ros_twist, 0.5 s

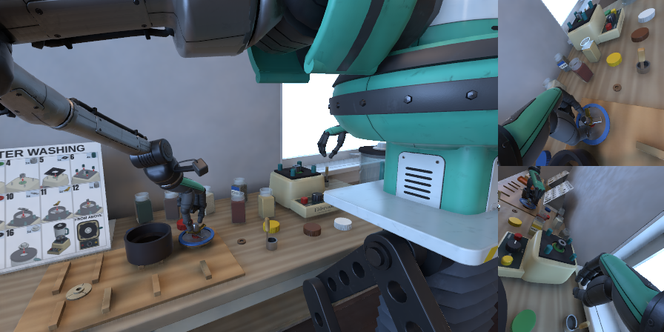R 539 -271 150, 12 24 -96, 42 87 26, 10, tips 15 35 124, 21 59 125, 4 60 125, -12 60 122, -27 62 109. L 368 289 61, -1 1 -100, -72 70 1, 16, tips 15 -25 125, 15 -69 126, 6 -43 74, -10 -40 66, -21 -39 60. Base. Camera -214 372 343, 90 -36 -24, -38 -92 -3

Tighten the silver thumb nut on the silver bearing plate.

right_twist: {linear: {x: 0.000, y: 0.000, z: 0.000}, angular: {x: 0.00, y: 0.00, z: 0.00}}
right_gripper: {position: 0.010}
right_thumb: {thumb_x: 0.000, thumb_y: 0.000, thumb_z: 0.000}
right_index: {index_x: 0.000, index_y: 0.000, index_z: 0.000}
right_middle: {middle_x: 0.000, middle_y: 0.000, middle_z: 0.000}
right_ring: {ring_x: 0.000, ring_y: 0.000, ring_z: 0.000}
right_little: {little_x: 0.000, little_y: 0.000, little_z: 0.000}
left_twist: {linear: {x: 0.001, y: 0.001, z: 0.000}, angular: {x: 0.00, y: 0.00, z: 0.94}}
left_gripper: {position: 0.016}
left_thumb: {thumb_x: 0.000, thumb_y: 0.000, thumb_z: 0.000}
left_index: {index_x: 0.000, index_y: 0.000, index_z: 0.000}
left_middle: {middle_x: 0.000, middle_y: 0.000, middle_z: 0.000}
left_ring: {ring_x: 0.000, ring_y: 0.000, ring_z: 0.000}
left_little: {little_x: 0.000, little_y: 0.000, little_z: 0.000}
cmd_vel: {linear: {x: 0.000, y: 0.000}, angular: {z: 0.000}}
